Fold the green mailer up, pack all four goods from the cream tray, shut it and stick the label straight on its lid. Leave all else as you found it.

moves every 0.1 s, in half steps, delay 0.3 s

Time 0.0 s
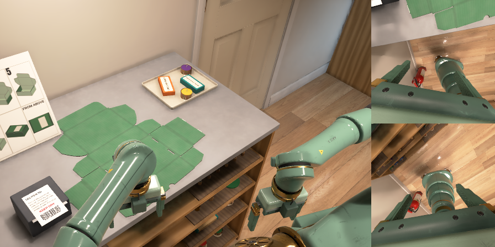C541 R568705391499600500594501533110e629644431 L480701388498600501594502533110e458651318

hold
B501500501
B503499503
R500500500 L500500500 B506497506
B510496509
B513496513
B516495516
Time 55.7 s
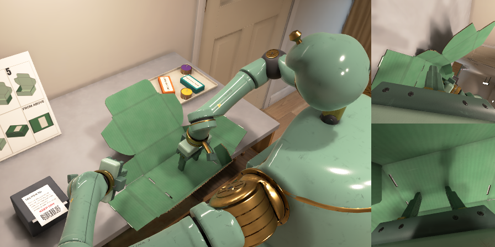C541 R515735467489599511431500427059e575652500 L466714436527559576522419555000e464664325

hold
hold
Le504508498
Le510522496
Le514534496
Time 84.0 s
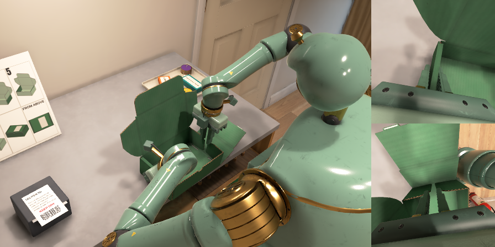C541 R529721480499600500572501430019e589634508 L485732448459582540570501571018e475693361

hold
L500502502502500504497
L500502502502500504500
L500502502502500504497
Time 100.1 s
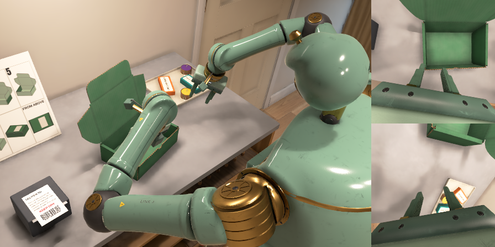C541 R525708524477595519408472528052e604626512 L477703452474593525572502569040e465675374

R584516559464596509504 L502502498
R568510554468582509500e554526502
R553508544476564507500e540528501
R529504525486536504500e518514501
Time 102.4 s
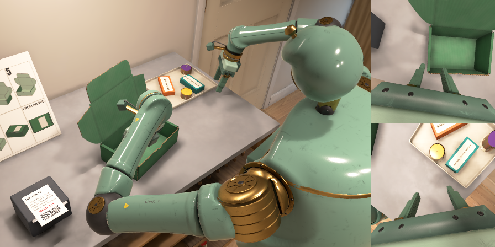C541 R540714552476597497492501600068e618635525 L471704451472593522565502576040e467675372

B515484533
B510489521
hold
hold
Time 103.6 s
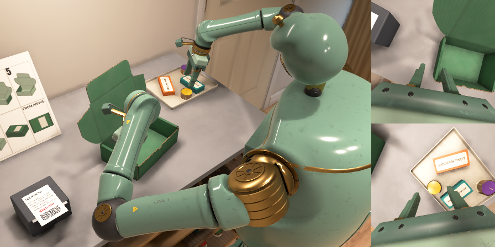C541 R515717558477597493477501597068e593636545 L463703447469593518553502585040e471675369

R500544498
R500522502
hold
hold
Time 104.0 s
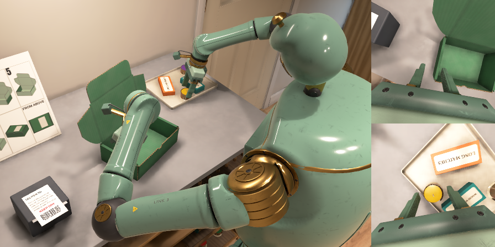C541 R514730558477597494478501598068e588643544 L463704447469593518553502585040e471675368

R500498500500500500473
hold
hold
R502500498
hold
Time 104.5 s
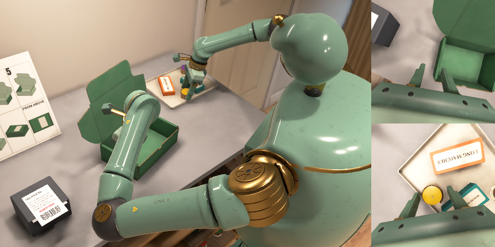C541 R514732558477597494478501598068e587644544 L463704447469593518553502585040e471675368

R502500498500500500492
hold
hold
R500464502e504480502 L488482496498526500500
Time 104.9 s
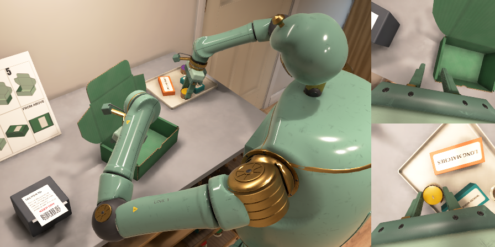C541 R514732558477597494478501598048e588644544 L463704447469593518553502585040e471675368

R498428496500502500500e516456503 L474464491494556502500
R487406462500514500500e516438501 L464450487492576502500
R476410423500528500500e504446498 L462446487490586502500
R468432391500542500500e482450491 L458442493490590504500
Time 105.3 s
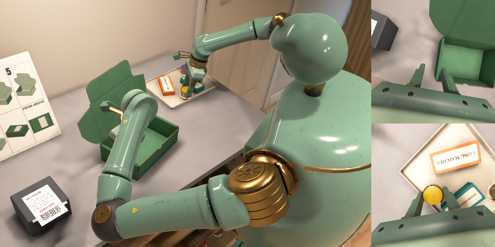C541 R514727559477597494478501598048e588643544 L461701447471594520563503577040e471674368

R462460373498552500500e456458485 L454442502490592504500
R456480369498552500500e433472476 L447448522492592504500
R448490374498548500500e415480467 L439458542492588504500
R436494386498540500500 L432464560492580504500
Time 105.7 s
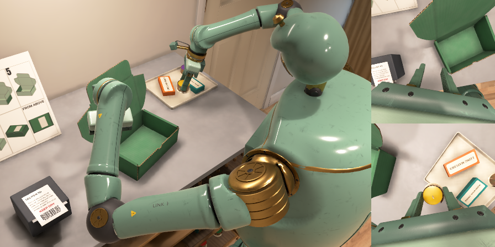C541 R509711541476597501502500600048e589631544 L453689445485595528597508525040e469670365

R427500400500534500500 L430474568492572504500
R415502403500528502500 L434488560494550504500
R409508401500526502500 L445504544498524504500
R417510411500522502500 L463508525
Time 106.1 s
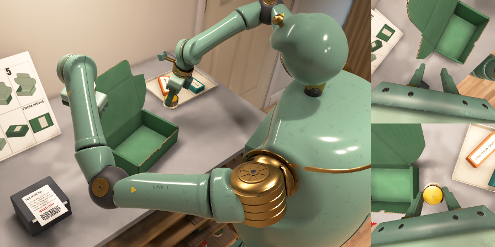C541 R497709515478597508534500594048e571626537 L440681455502597526592508463040e468663381

R430510428500516502500 L484504507500500504500
R459506457498510502500
R485500483
hold
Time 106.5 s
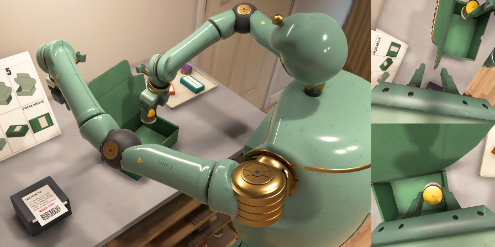C541 R478711495480597512551500586048e549626520 L430681463507597524584507447040e472652400

hold
hold
R500500500
hold
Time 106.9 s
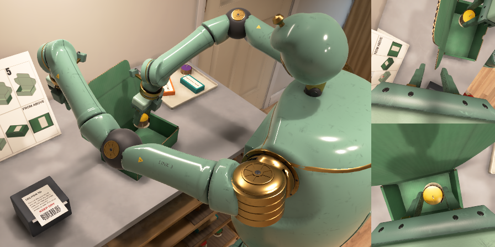C541 R475712491479597512553501585048e544628514 L430681463505597524584508447040e472652400

L500498498
hold
hold
hold
R502522504
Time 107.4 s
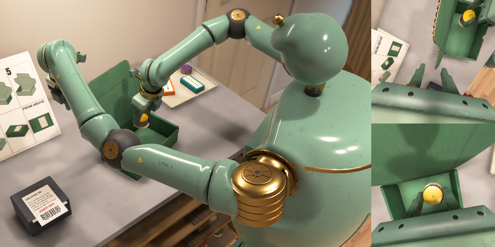C541 R475712492479597512553501585048e544628515 L430681463505597523584508447040e472652400

R502548508e490528496
R502570506e486540492 L502500500
R500576502
R502566500
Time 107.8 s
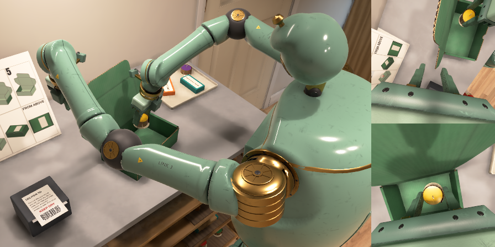C541 R475714492479597512553501585048e544630515 L430681463505597524584508447040e472652400

R500546500
R500524500
R502510498500500500514
R502502500500502500512
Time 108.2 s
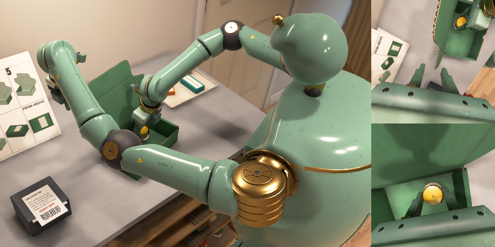C541 R475729493480597512553501585048e542639513 L430682463505597523584508447040e472652399

hold
hold
hold
hold
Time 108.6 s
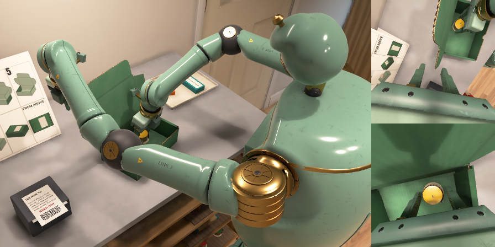C541 R475732493480597512554501584060e541641512 L430681463505597523584508447040e472652399

R500462500
R502422504
R518390515
R537382529500502500505e545412537
R568414564500504500500
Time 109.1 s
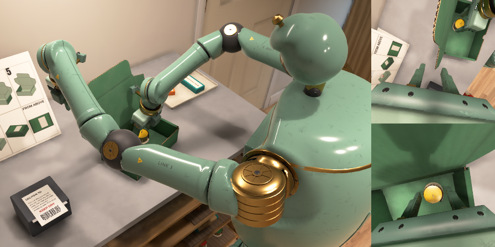C541 R475727493479597512554501584060e542640513 L430682463505597523584508447040e472652400

R595462595500508498500
R604494611500510498500
R600504617500510498500e612514578
R588508625500512498500e612528566
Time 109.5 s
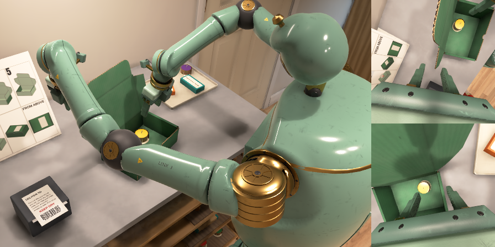C541 R485708503479597513556501583065e552623522 L430681462505597524584508447040e472652400

R574510634500512498505e598528549
R559514642500514498500e579524533
R549516646500514498500
R545516648500514500500
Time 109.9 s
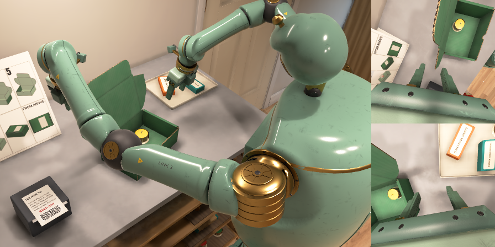C541 R504708529480597514562501578065e575625538 L430681463505597523584508447040e472653400

R545518644502514500500
R542516621502512500500
R533510587502508500500
R518504547
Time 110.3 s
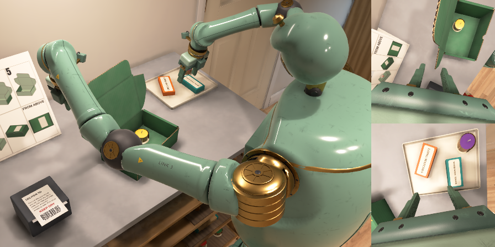C541 R514712560482597515570502572070e589631544 L430681463505597524584508447040e472652399

R506500514502502500500
hold
R500498498
hold
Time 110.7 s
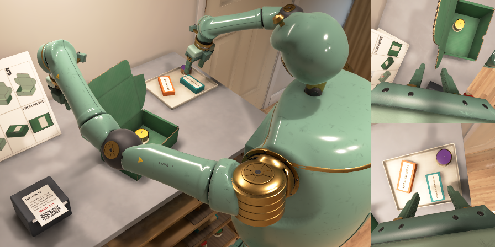C541 R520714575483597516573501568070e593636545 L430681463505597523584508447040e472652399

hold
R502520500
R502542500
R502558498e486518498
R500562498500502500500e480524497
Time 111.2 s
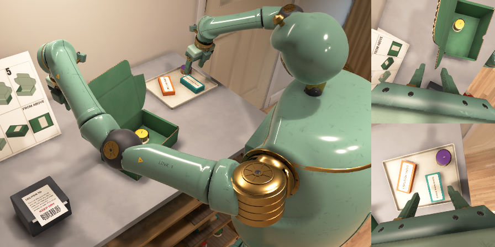C541 R520714575483597517573501568070e593635545 L430681463505597523584508447040e472652400

R502556498e484526497
R502544500
R502524500
R502510498
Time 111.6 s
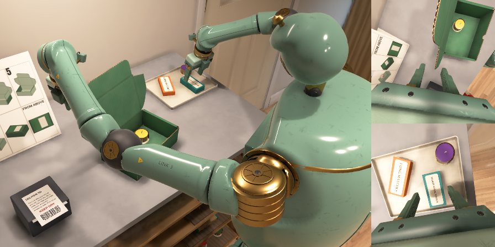C541 R520725575484597517574501568070e589640545 L430681463505597523584508447040e472652400

hold
hold
R502498500500500500496
R502500500
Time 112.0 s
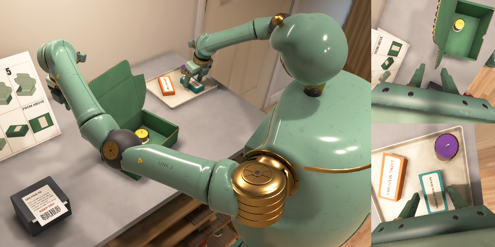C541 R520732575484597517574501568070e588643544 L430681463505597523584508447040e472652400

R502500500500500500496
hold
R500500500500500500496
hold
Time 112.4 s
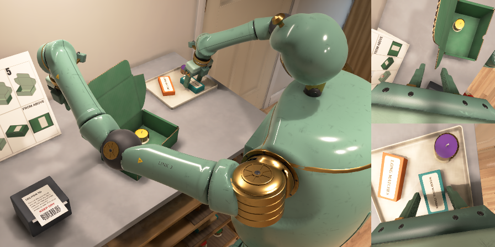C541 R520732575484597517574501568066e588643544 L430681463505597523584508447040e472652400

R500498498500500500496
R502498498
R502498498500500500496
hold
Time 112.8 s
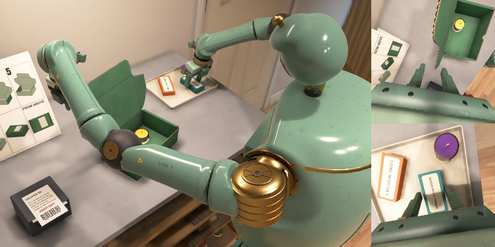C541 R520732575484597517574501568058e588644544 L430681463505597523584508447040e472652400

R500498500500500500496
hold
hold
R502500498500500500506
hold
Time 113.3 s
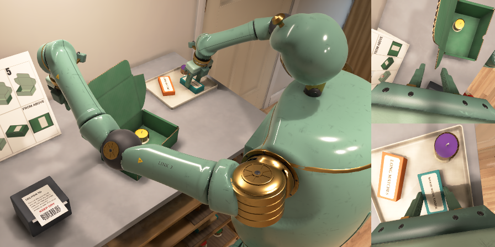C541 R520732575484597517574501568050e588643544 L430681463505597523584508447040e472652400

hold
hold
R500466500
R498432494
R489412466500496502500
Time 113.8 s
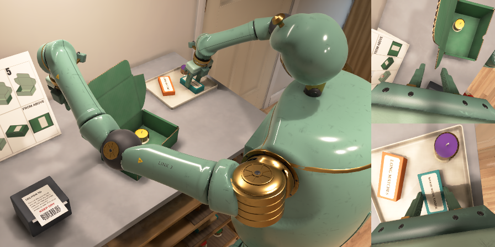C541 R520732575484597517574501568049e588643544 L430681463505597523584508447040e472652400

R480414431500494500500
R469436399500490498500
R460464379500488498500e478478493
R456478371500488500500
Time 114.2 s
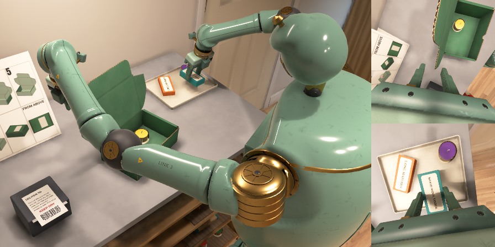C541 R519718571482597517573501569049e592638545 L430681463505597523584508447040e472652400

R456478367498488500500
R456480369498486500500
R454484374500488500500
R448490378500490500500e419482465
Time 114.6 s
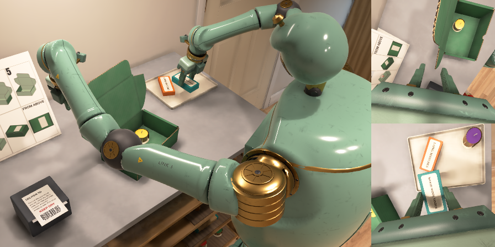C541 R511711545482597516567500574049e588632544 L430681463505597523584508447040e472652400

R440494380498490500500e411480455
R432500382498492500500e408492447
R426504384500494502500e404504437
R422508383500494502500e402510425
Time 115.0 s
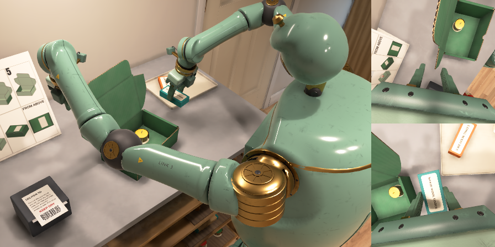C541 R500708519481597515561500580049e574627538 L430682463505597523584508447040e472652400

R420512385500494502500
R422512387500494502500
R425512394498494502500
R437510410
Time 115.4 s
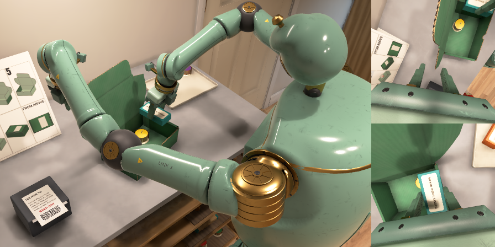C541 R484709494481597513557500582049e553627524 L430681463505597523584508447040e472653400

R452508432500498502500
R473504463500498502500
hold
hold
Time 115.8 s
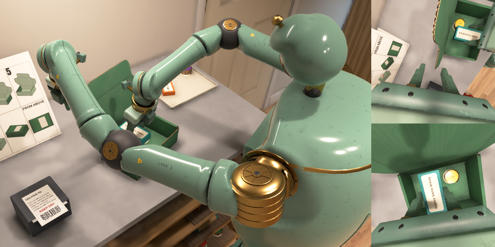C541 R470712473480597512554500584049e538633506 L430681463505597523584508447040e472653400

hold
hold
hold
R498522502
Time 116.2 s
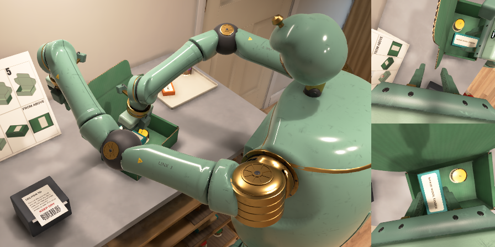C541 R468712470479597512554501584049e535634501 L430681463505597523584508447040e472653400

R496548502
R498572500
R498578500
R500566500
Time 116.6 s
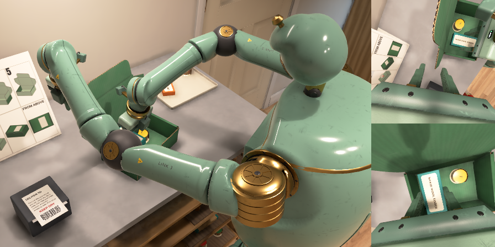C541 R467716470480597512554501584049e535636501 L430681463505597523584508447040e472653400

R502546500e496526488
R502524498
R502508498500500500514
R502500498
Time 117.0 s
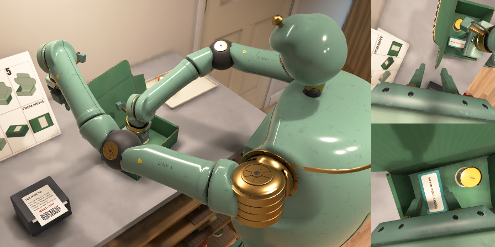C541 R467730471480597512554501584049e534646498 L430681463505597523584508447040e472653400

R502498498
hold
hold
hold
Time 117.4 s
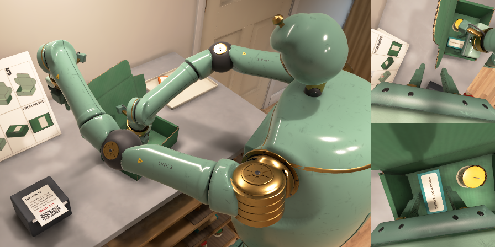C541 R467732470480597512554501584063e533648497 L430682463505597523584508447040e472652400

R502464498
R504424500
R510390510500502500500
R521380527502504500500
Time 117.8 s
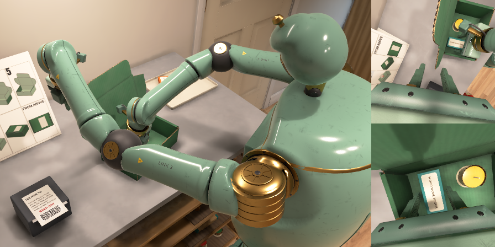C541 R467732470480597512554501584063e533647497 L430681463505597523584508447040e472652400

R546414566502510502500
R573460604502514502500e565446590
R590490627502516500500e579464597
R594496631504518500500e591470593
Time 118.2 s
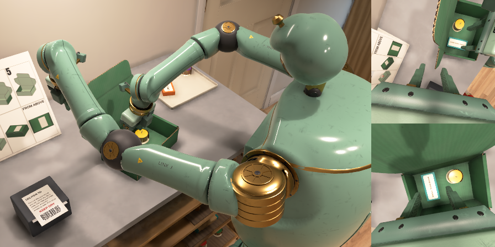C541 R470710474479597513555501583063e536634503 L430681463505597524584508447040e472652400

R592494627504518500500
R588496621504518500505
R576500627504520500500
R562504638504524502497
